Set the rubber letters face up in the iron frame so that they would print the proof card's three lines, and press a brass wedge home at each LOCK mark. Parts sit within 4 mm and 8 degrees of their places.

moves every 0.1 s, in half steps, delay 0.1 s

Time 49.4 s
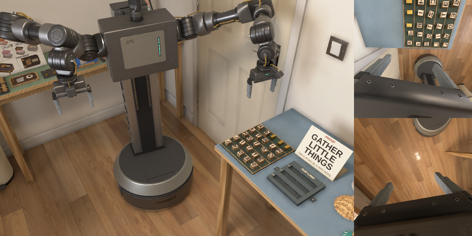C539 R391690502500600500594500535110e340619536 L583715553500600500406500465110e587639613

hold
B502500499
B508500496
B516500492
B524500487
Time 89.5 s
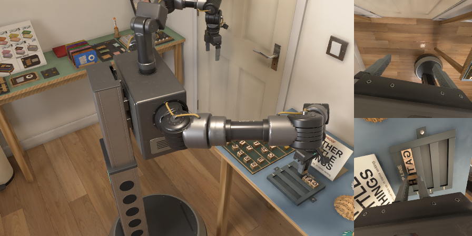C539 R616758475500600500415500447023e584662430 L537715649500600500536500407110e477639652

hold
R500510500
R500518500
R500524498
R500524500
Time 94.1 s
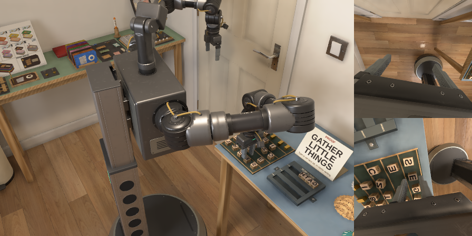C539 R564762500500600500414500449031e586666452 L537715649500600500536500407110e477639652

R500524500
R500512500
R500506500
hold
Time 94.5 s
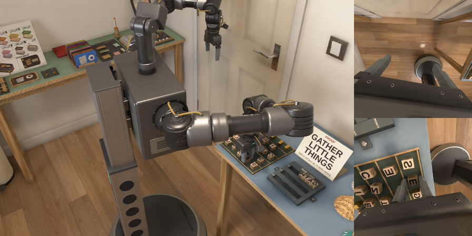C539 R564766500500600500414500449031e586669452 L537715649500600500536500407110e477639652

hold
hold
R500498500500500500469
hold
hold
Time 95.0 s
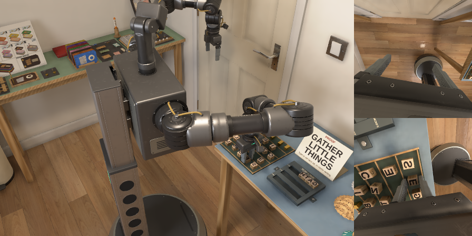C539 R564766501500600500414500449024e586669452 L537715649500600500536500407110e477639652

hold
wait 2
R500498500
R500496500
R500482500
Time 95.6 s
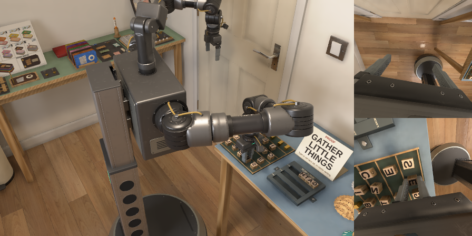C539 R564766501500600500414500449023e586669452 L537715649500600500536500407110e477639652

R500464498
R506454495
R517454492
R541468484e497468466
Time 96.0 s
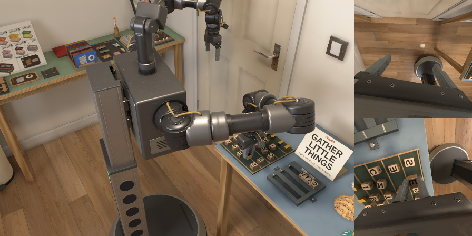C539 R565758500500600500414500449023e586662449 L537715649500600500536500407110e477639652

R570484473e497480450
R589496463e496492444
R598500456500498500500
R602500456
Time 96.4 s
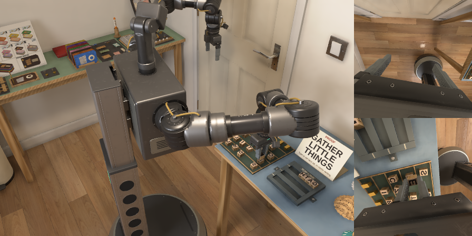C539 R582756493499600500414500448023e585660439 L537715649500600500536500407110e477639652

R602500457
R602500457
R600500458500498498500
R591504463
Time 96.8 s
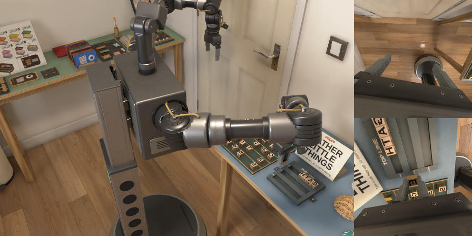C539 R603756484499600500415499448023e584661432 L537715649500600500536500407110e477639652

R569508471
R546510481e500500504
R521510492
R506506499
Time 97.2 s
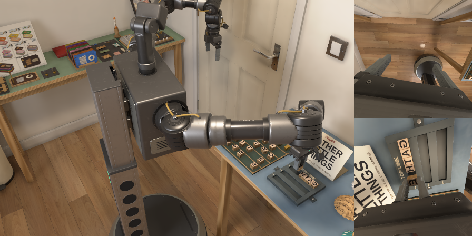C539 R614758480500600500415500447023e584661433 L537715649500600500536500407110e477639652

hold
hold
R500510500
R500520500
R500526500
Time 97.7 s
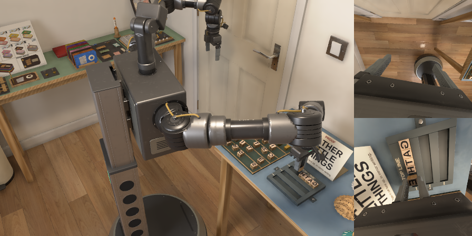C539 R614759480500600500415500447023e585663433 L537715649500600500536500407110e477639652

R500526500
R500522500
R500518498
R500512496
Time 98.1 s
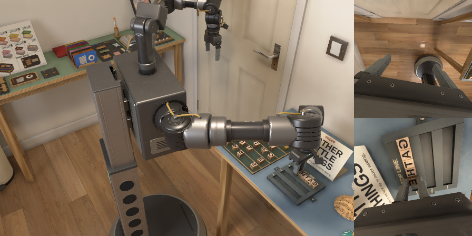C539 R614764480500600500415500447023e585666434 L537715649500600500536500407110e477639652

R502508496
hold
hold
hold
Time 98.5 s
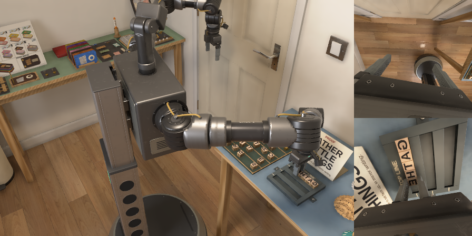C539 R614765479500600500415500447023e585667434 L537715649500600500536500407110e477639652

R500502498500500500515
R500502498500500500508
hold
hold
hold
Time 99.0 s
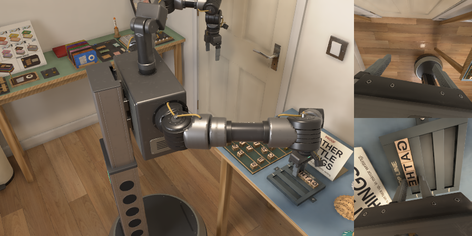C539 R614766479500600500415500447031e585667433 L537715649500600500536500407110e477639652

hold
R500498502
R500494500
R500482500
R500464500
R489454507
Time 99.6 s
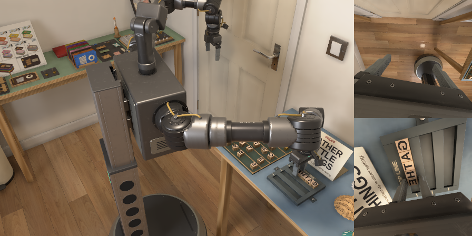C539 R614763479500600500415500447031e585664433 L537715649500600500536500407110e477639652

R470458519500504500500
R447470533500506500500
R425486550500510500500
R410496559500512502500e504492536
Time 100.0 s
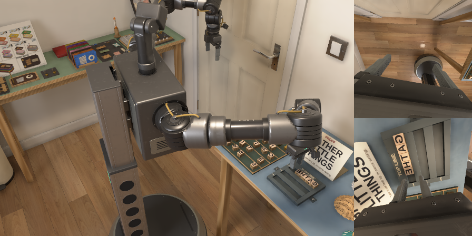C539 R606756484500600500414501450031e584661433 L537715649500600500536500407110e477639652

R402500564500512502500e505496548
R402500566500512500500
R402502564500512500500
R400500564500512502500
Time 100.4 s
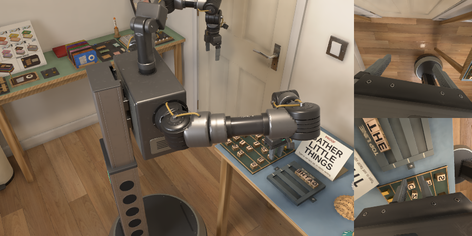C539 R586756497501600500409501458031e586661444 L537715649500600500536500407110e477639652

R402500564500512502500
R402500566500512502500
R404502564500512500500e493502589
R413502555500510500500e487500588
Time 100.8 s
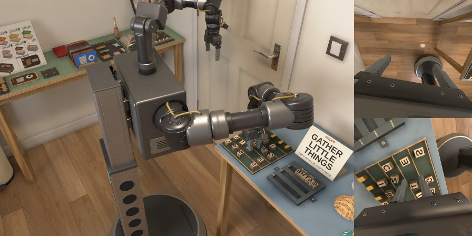C539 R566756511500600500406500466031e585662461 L537715649500600500536500407110e477639652

R432504543500508500500e487496570
R457508529500506502500e489492547
R481508514e491488529
R494506503e495490513
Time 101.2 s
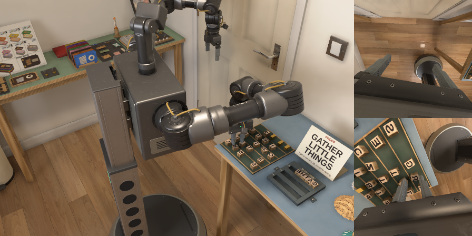C539 R554757519500600500404500471031e582661473 L537715649500600500536500407110e477639652

hold
hold
hold
hold
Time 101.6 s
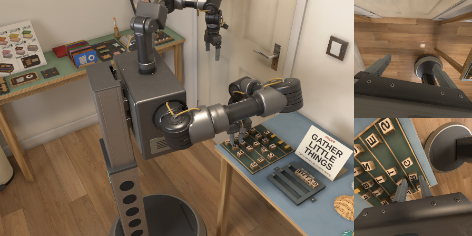C539 R553757519500600500404500471031e582660473 L537715649500600500536500407110e477639652

R500512500
R500526500
R500536500
R500536500
R500528498
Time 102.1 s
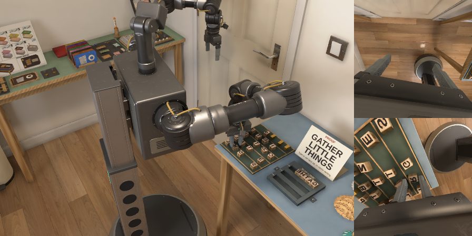C539 R554763519500600500404500471031e582666474 L537715649500600500536500407110e477639652

R500518500
R500508500
hold
hold
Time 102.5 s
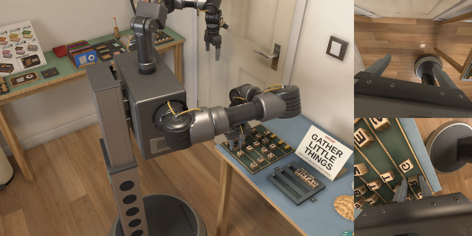C539 R554766519500600500404500471031e583668474 L537715649500600500536500407110e477639652

hold
R500500500500498500469
hold
R500500500500500500500
hold
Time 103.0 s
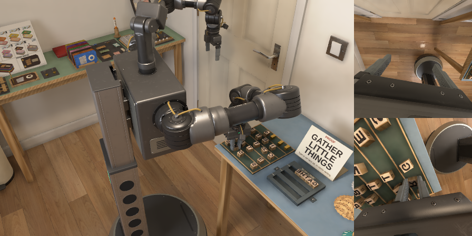C539 R554766519500600500405500470023e583668474 L537715649500600500536500407110e477639652

R500496500
R500494500
R500482498
R498464498
R504454498500492500500
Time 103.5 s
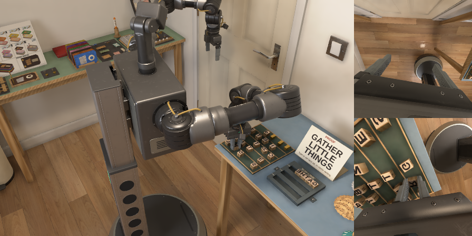C539 R554764519500600500404500470023e583665474 L537715649500600500536500407110e477639652

R511454493500480500500
R526468483500456500500
R544484473500428500500e506472457
R559496466500406500500e507480449
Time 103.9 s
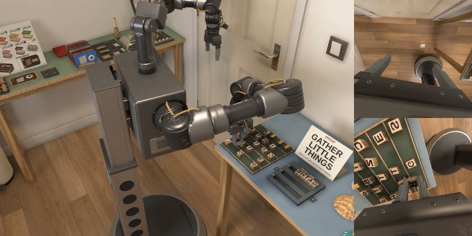C539 R557756517500600500414500450023e583658468 L537715649500600500536500407110e477639652

R562500462500394500500e505484449
R566500459500388500500
R564500459500388500500
R566500459500388498500
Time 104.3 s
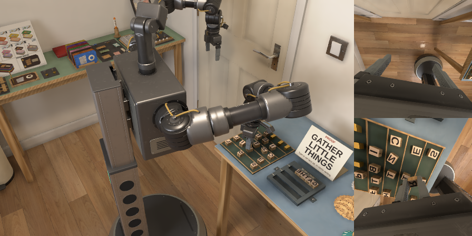C539 R570756509499600500471500404023e584655456 L537715649500600500536500407110e477639652

R566500459500388498500e500482458
R566500459500386500500e498480462
R566498459500386500500e497482466
R566498459500386500500e500500460
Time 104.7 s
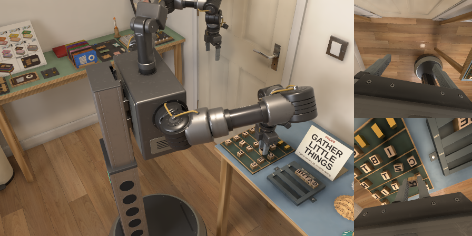C539 R584756500500600500549500413023e584652448 L537715649500600500536500407110e477639652

R564500459500388498500e500504462
R564500459500388500500e501510468
R566500461500388500500e499506474
R564500461500390500500e501514472
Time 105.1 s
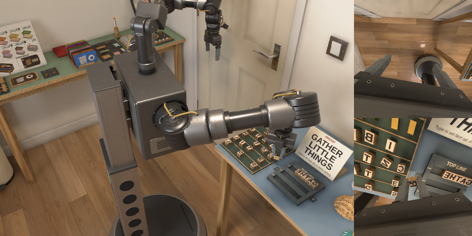C539 R598756492500600500597500475023e584653441 L537715649500600500536500407110e477639652

R561500464500394498500e501516474
R551500467500408498500e502520480
R536500476500434500500
R521502488500462500500
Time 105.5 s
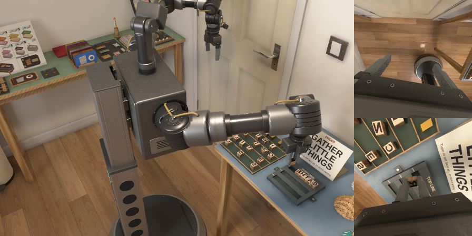C539 R609756485500600500591500542023e584656437 L537715649500600500536500407110e477639652

R510506495
R502510500500496500500
R498510500500498500500
R498508500
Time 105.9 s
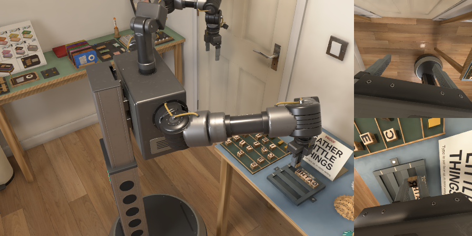C539 R611757484500600500585500553023e584657437 L537715649500600500536500407110e477639652

hold
hold
hold
R500510500
R500520500
